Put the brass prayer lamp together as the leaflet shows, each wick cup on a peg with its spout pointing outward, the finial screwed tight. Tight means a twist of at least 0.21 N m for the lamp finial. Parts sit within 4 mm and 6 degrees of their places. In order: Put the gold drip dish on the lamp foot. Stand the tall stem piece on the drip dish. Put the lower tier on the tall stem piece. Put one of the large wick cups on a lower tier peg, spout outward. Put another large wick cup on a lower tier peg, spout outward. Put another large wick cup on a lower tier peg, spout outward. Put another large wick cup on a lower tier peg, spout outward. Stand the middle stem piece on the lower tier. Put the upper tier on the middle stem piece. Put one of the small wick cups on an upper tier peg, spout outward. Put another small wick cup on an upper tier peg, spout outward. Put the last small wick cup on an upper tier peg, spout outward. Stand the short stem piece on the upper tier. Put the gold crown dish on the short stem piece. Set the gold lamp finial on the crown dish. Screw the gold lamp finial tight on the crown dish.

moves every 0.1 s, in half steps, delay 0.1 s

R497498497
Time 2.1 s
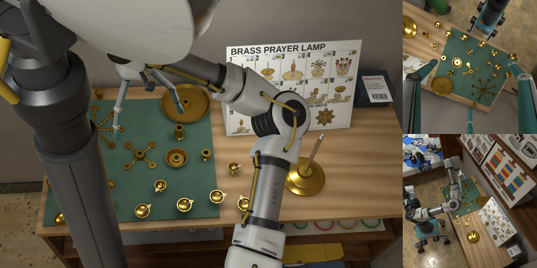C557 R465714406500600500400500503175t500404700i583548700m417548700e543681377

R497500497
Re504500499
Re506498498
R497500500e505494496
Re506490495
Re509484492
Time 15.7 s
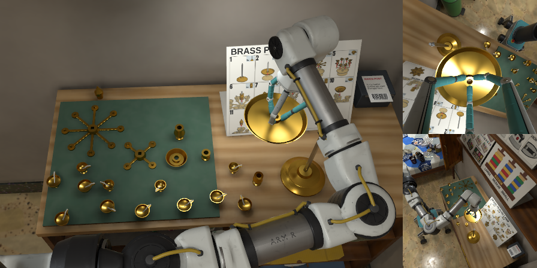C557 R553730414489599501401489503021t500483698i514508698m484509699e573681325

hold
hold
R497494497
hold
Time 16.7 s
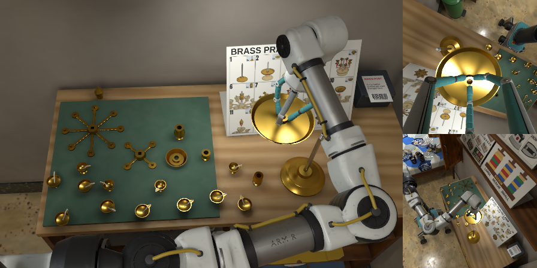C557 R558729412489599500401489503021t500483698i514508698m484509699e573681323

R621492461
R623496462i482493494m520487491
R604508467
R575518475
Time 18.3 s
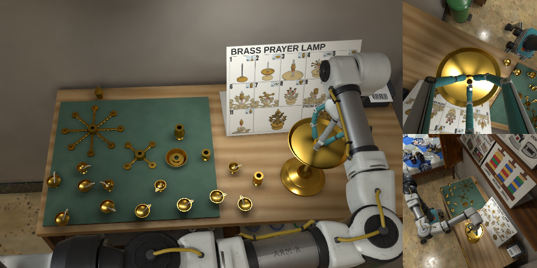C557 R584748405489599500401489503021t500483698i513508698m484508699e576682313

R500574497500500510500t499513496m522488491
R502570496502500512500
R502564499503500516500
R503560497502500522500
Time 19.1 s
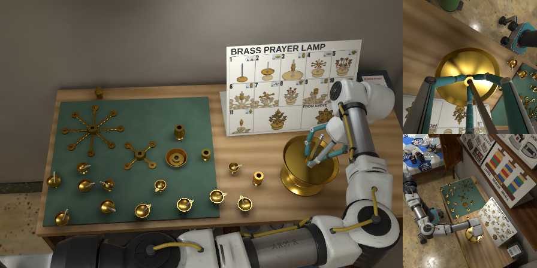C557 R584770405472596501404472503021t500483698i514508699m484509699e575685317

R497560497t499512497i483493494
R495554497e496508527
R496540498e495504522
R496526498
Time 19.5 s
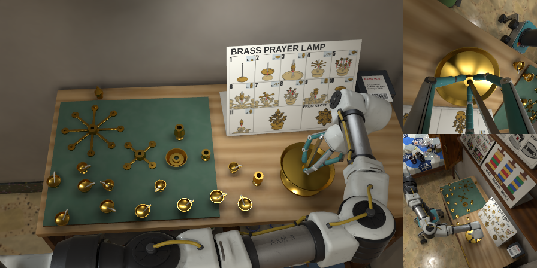C557 R584780405470595501405470503021t500483698i514508699m484509699e574687319

hold
hold
hold
hold
hold
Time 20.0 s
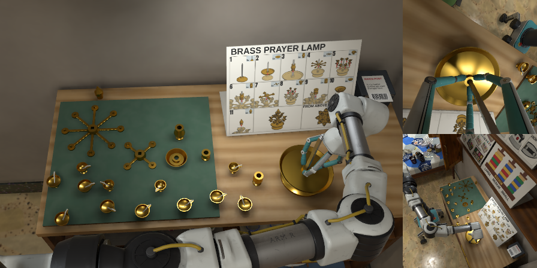C557 R584783405470595501405470503021t500483698i514508699m484509699e574687320

Rt499506498i492496497m511493495
Rt500499500i499500500m500500501
Ri501501500m499500500
R496496498t500498500i501501500m499501500
R497488497t500498500i501501499m499501499
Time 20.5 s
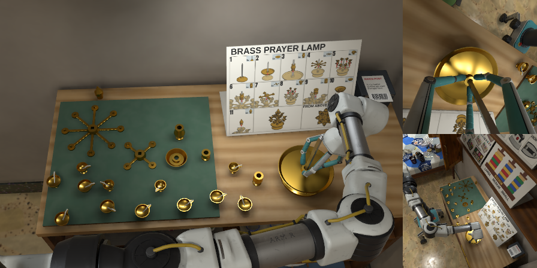C557 R584783405470595501405470503024t500482698i515509699m482510700e574687320

R500478497t500497500i502501499m498501499
R512460496t500492501i507504500m495503500
R526448494i507504501
R547442495
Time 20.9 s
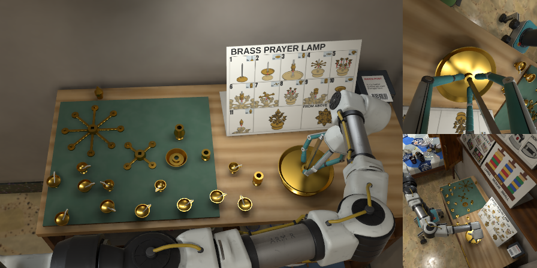C557 R585779405469595501405469503035t500476699i520512698m479512699e574687320

R560444495
R562454496m499501500
R553464496
R537476495i501500500
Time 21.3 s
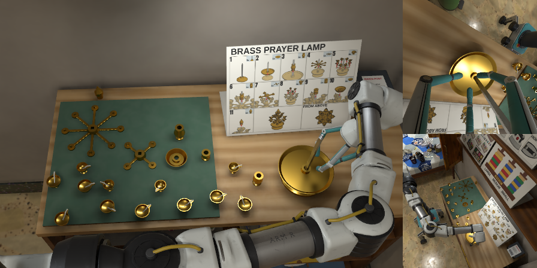C557 R594772405469595501405469503040t500473699i523513699m477513699e574686321

R526482494500500500500
R516488495
R510490497
hold
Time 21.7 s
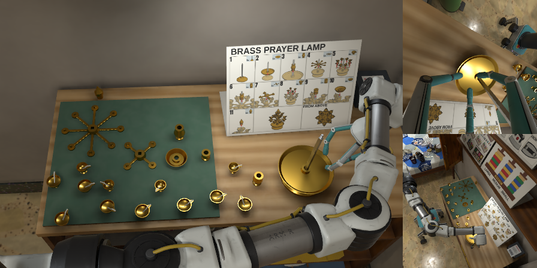C557 R599769404469595501405469503041t500473699i524513699m477513699e573686324

hold
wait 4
R495496497
hold
hold
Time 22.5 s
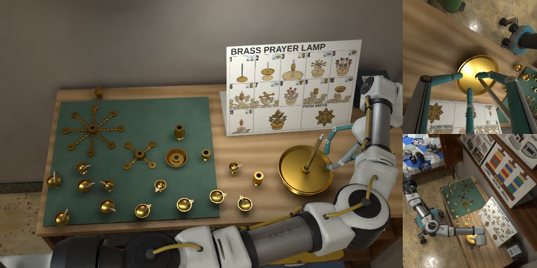C557 R600769405469595501405469503041t500473699i524513699m477513699e573686325

hold
R494484505
R490472516
R478462549
R466460579500500497500
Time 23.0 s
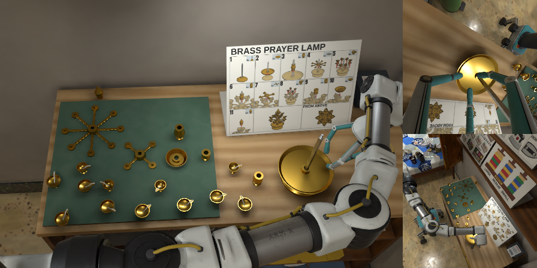C557 R599768405469595501405469503041t500473699i524513699m477513699e573686325

R453466607499500496500e449496618
R446474624498500491500
R436480627498500488500
R426484625501500486500
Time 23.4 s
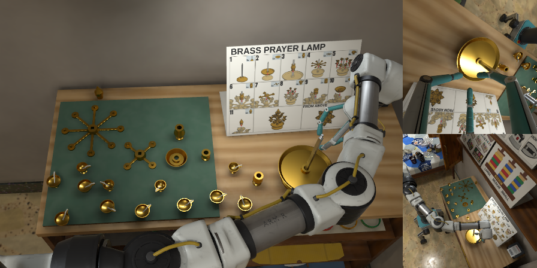C557 R594763420470596501405470503041t500473699i524513699m477513699e567685339

R409488610500500484500
R392488593500500484500
R376488572500500484500
R362486553501500486500e493494511
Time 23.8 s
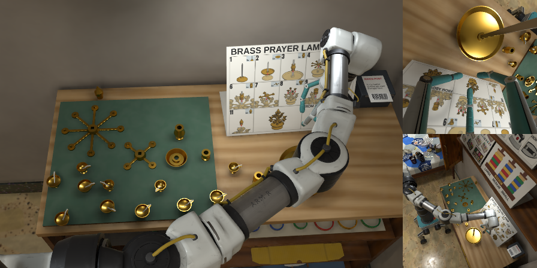C557 R582761439478597500403478503041t500473699i524513699m477513699e558685354

R356486532501500486500
R350486516503500487500
R349488501500500487500
R347488493501500489500
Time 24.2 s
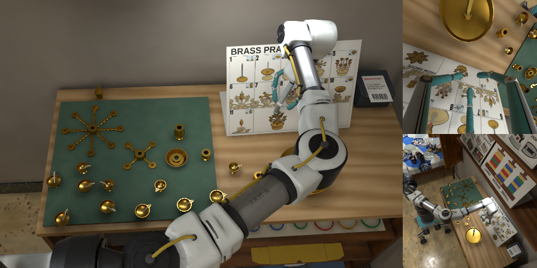C557 R561760446486599500401486503041t500473699i524513699m477513699e558684354

R349488486500500487500e495494507
R348488481500500487500
R349488479498500488500
R350492477498500488500
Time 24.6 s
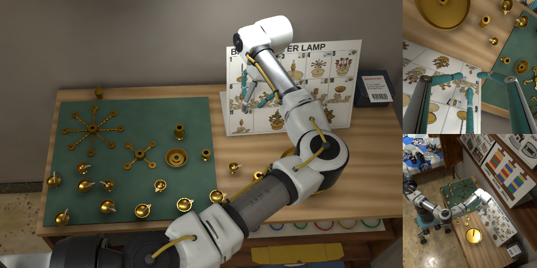C557 R538758445493600501400493503041t500473699i524513699m477513699e559683353

R350496477498500491500
R352500476499500493500e469498538
R352508476e464500542
R356520478e463504540
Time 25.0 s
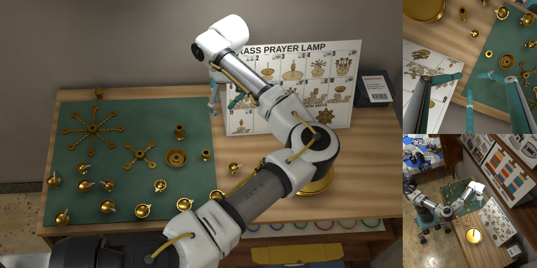C557 R515758442499600500400499503041t500473699i524513699m477513699e555683359

R367536479e460514543
R382552482
R413562485
R443560490
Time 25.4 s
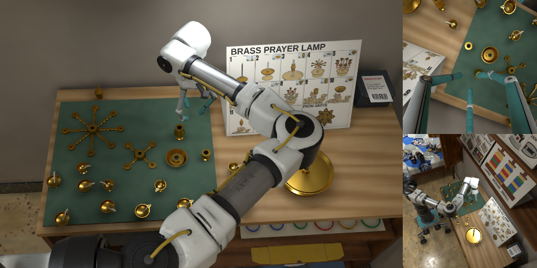C557 R493763439501600500400501503041t500473699i524513699m477513699e548684365

R468550492
R485538494
R493524498
R497514497
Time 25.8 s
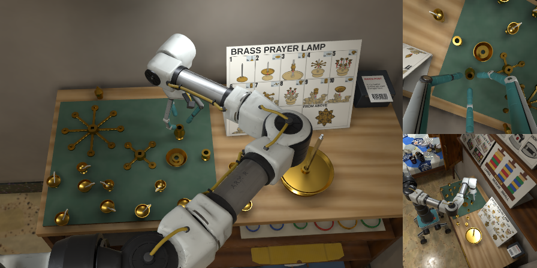C557 R486772438500600500400500503041t500473699i524513699m477513699e545688368

R499506498
hold
hold
hold
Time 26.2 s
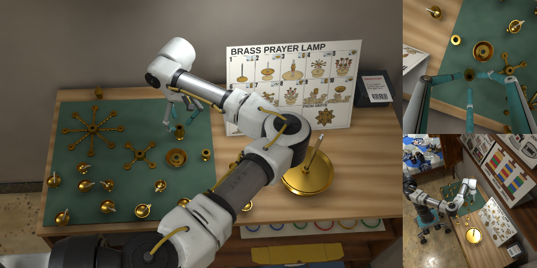C557 R486774438500600500400500503041t500473699i524513699m477513699e545689368

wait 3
R499498498
hold
hold
R499510498
R500522497
R500536497
R500542497t500501500i498499500m502499500
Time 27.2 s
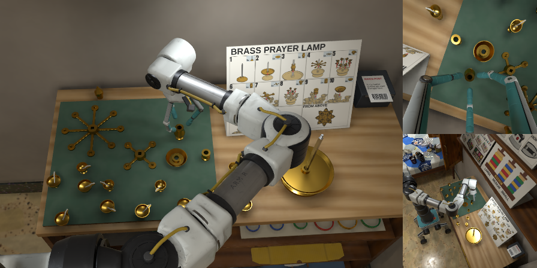C557 R486775438500600500400500503041t500473699i524513699m477513699e545690368

R499536498t500507500i493496500m507496500
R499526498t500502500i499500500m501500500
Rt500504499i494497498m506497498
Rt500501500i499499500m501499500
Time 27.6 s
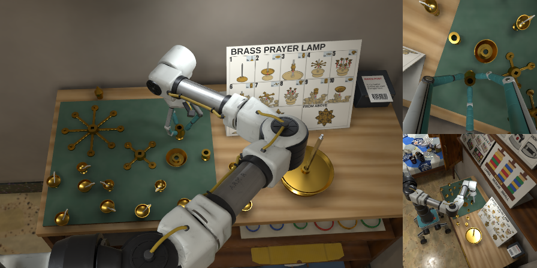C557 R486781438500600500400500503031t500478699i519511699m481511699e544692368

Rt500503501i497498501m503498501
Rt500502501i498499501m502499501
Rt500504500i496498500m503498500
R499498498t500503499i496498499m504498499
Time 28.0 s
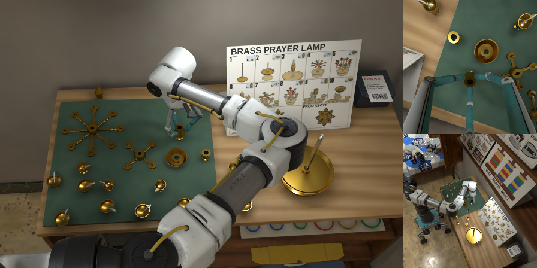C557 R486782438500600500400500503027t500480700i517510700m483510699e544693368

Rt500509497i489494496m511494496
Rt500513495i482490493m518490493
R497492497t500509497i486492495m514492495
R497484497
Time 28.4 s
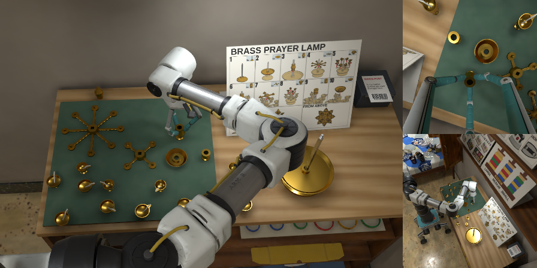C557 R486782438500600500400500503021t500483698i515508699m485509699e544693368

R497470497e505486496
R499460498i487493495e505482496
R499456498e505480496
R499458498t500509498i485493495m515491495e505484496
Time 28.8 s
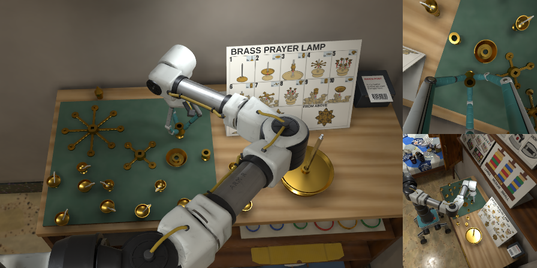C557 R486779438500600500400500503021t500484698i515508699m485509699e545691368

Rt500510497i483492494m517490493e503490497
R497482497t500512496i481491493m519489492
Rt500513496i481490493m520489492
hold
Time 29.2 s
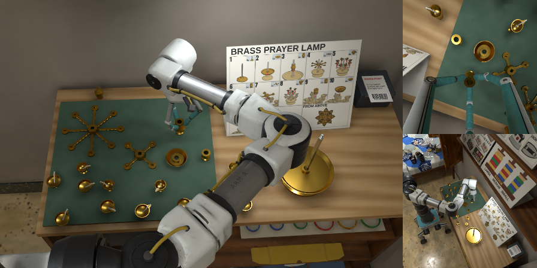C557 R486775438500600500400500503020t500484698i514508699m485508699e545689368

Rm521489492
hold
hold
R505480496
R515464493
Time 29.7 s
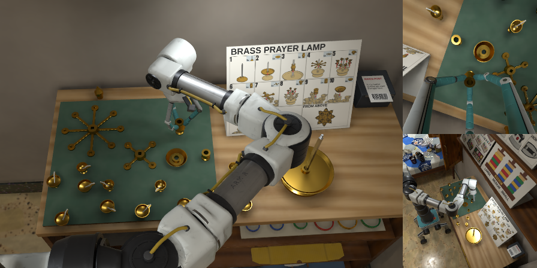C557 R486775438500600500400500503020t500484698i514508699m485508699e545689368

R541440484502502499500
R568426473500504500500
R598420465500512500500
R612420458500518500500
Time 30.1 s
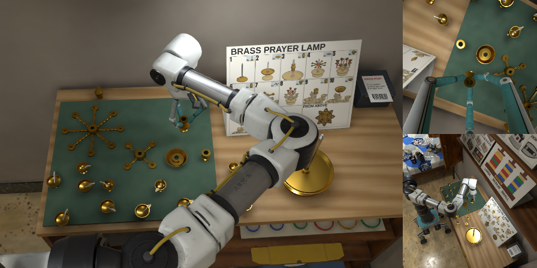C557 R492768437500600500400500504020t500484698i514508699m485508699e549686365

R621424456500524500500e567472417
R624428453500526500500i480491492e561474417
R626430455500528500500
R626430452499528498500
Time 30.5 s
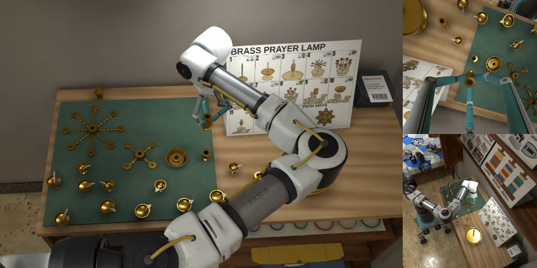C557 R510756430500600501401500515020t500484698i514508699m485508699e560682352

R626430455499528498500
R624430453499528498500
R626430455499528498500
R627430453500528500500
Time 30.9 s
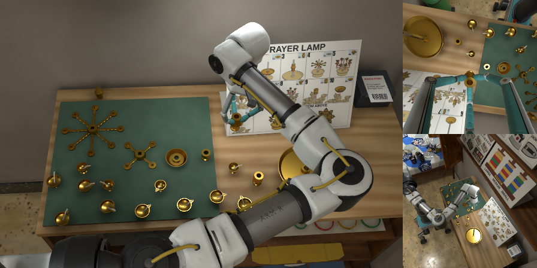C557 R530746423500600500405500530020t500484698i514508699m485508699e567680339

R626430452500528500500
R626430452500528500500
R624430453499526498500
R624430453499520498500
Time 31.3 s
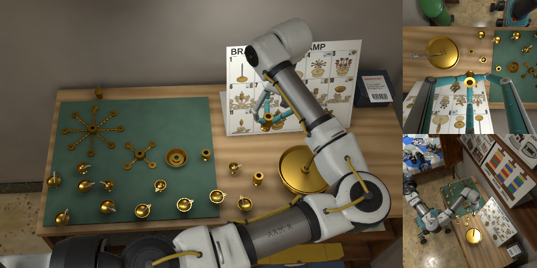C557 R551735417499600501410499544020t500484698i514508699m485508699e572680328

R623432454499514498500
R617436457
R602448461
R582460467
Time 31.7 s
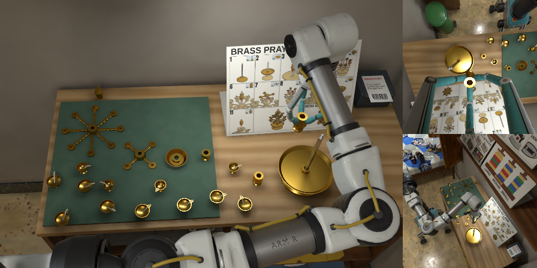C557 R571725410500600500415499552020t500484698i514508699m485508699e574679321

R558478476
R537490483
R520500489
R508504494
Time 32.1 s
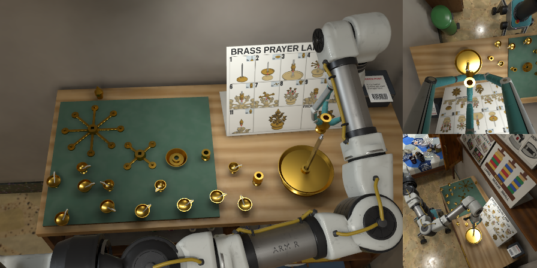C557 R582721406500600500415499553020t500484698i514508699m485508699e574679319

hold
hold
hold
hold
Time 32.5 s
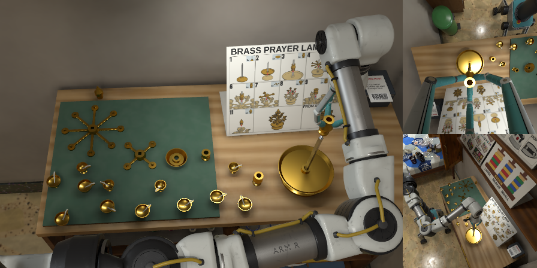C557 R584722405500600500415500553020t500484698i514508699m485508699e575679318

Rt500512496i480492492m521489491
hold
hold
R497504497
R496512495
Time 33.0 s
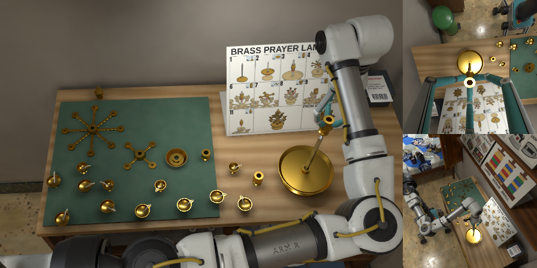C557 R584722405500600500415500553020t500484698i514508699m485508699e575679318

R496520495
R497522497
R497522497
R497522497
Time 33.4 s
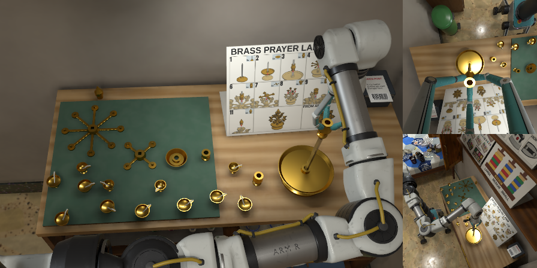C557 R584725405500600500415500553020t500484698i514508699m485508699e575680317

R497524497
R497526497
R497540497
R497556497
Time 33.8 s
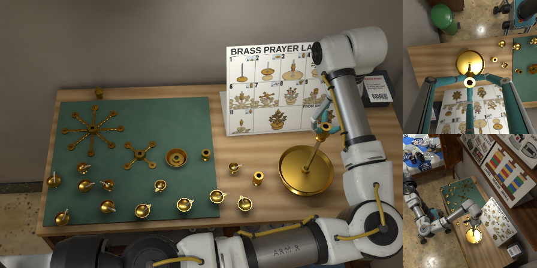C557 R584730405500600500415500553020t500484698i514508699m485508699e575681316

R497572497
R497580497
R496584498
R497586497
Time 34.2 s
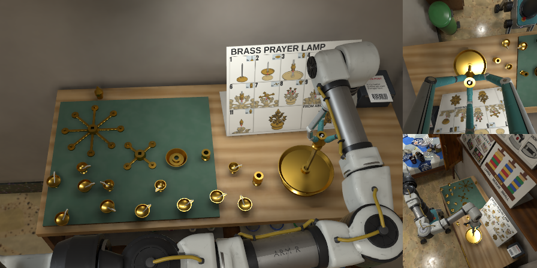C557 R584741405500600500415500553020t500484698i514508699m485508699e576682314

R497588497
R496588498
R496586498
R496584498
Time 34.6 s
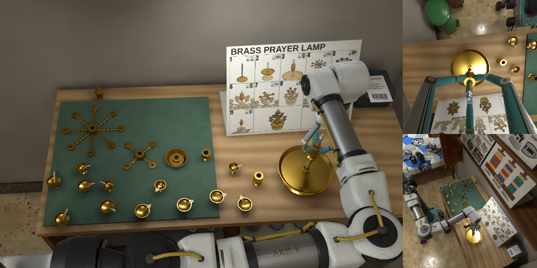C557 R584756405500600500415500553020t500484698i513508698m485508699e576683313

R497574497
R497560497
R497542497
R496526498
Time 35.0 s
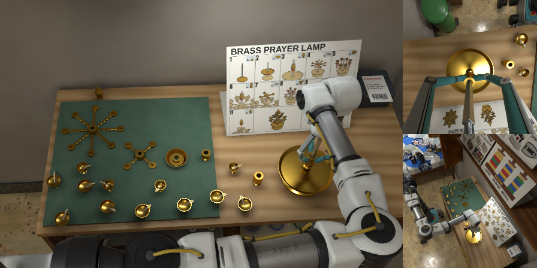C557 R584768405500600500415500553020t500484698i513508698m485508699e576684313

R496512498
Rt499511497i481492493m522489491
hold
hold
Rt499512496i482493493m523489490
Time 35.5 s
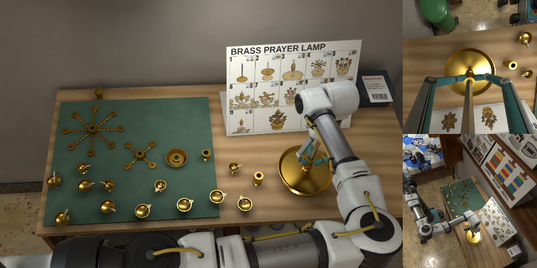C557 R584771405500600500415500553020t500484698i513508698m485508699e576685313

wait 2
Rt500506498i491496497m512494496
Rt500500501i499500500m500500501
Rt500499500i501501500m499500500
R499496498t500499500i501501500m499501500
R499496498t500498499i502501499m499501499
Rt500498500i502502500m498502500
Rt500493500i506504500m495503500
Rt500494501i506504501m495503500
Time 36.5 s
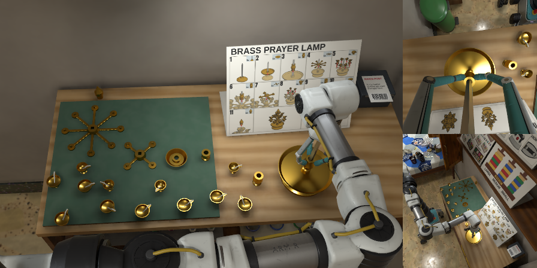C557 R583771405500600500415500553026t500480698i516509698m482510699e576685313

hold
hold
R497480497
R497460497
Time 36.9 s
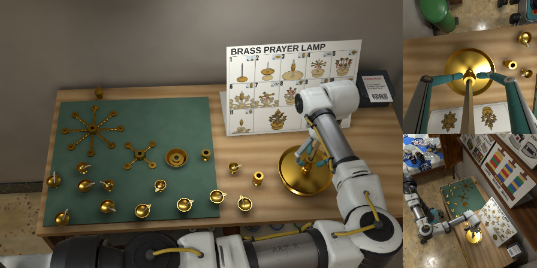C557 R584770405500600500415500553039t500474699i522513699m477512699e576685313

R497422497
R497390497
R496362498
R495352497
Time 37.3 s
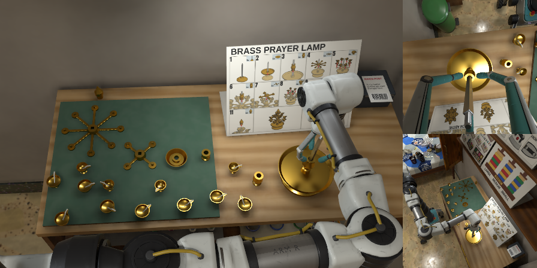C557 R584761405500600500415500553039t500474699i522513699m477513699e576684312

R489346496i501500500
R482346494
R469350494
R456360490
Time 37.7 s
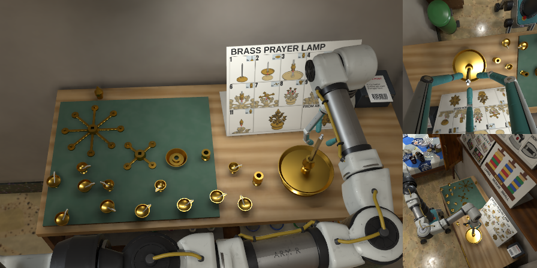C557 R583738405500600501415500553039t500474699i523513699m477513699e576682314

R437388486
R419422483
R400468481500502500500
R384504484500504500500
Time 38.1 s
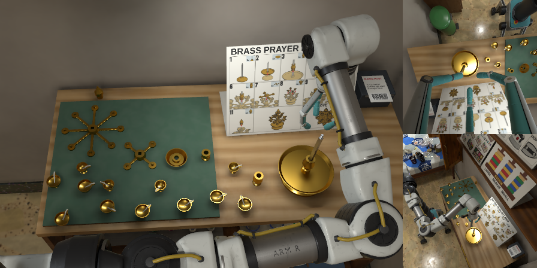C557 R574719404500600501415500553039t500474699i523513699m477513699e575680317

R370532489498508501500
R361544500498508501500t500497500i503502500m497502500
R358552509498510501500t500492500i507504500m493505500
R356552516500508503500e490500542
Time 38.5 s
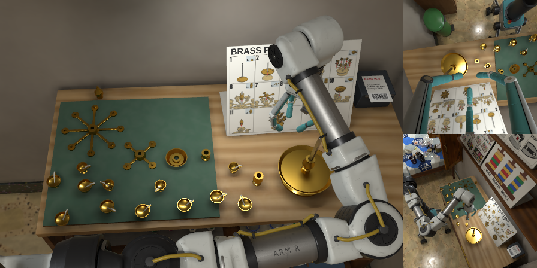C557 R556722402501600500417500555041t500473699i523513699m477513699e575680318

R358554522500510503500
R359552527501508502500
R360554531501510502500e477504573
R360554534501508502500e471506578
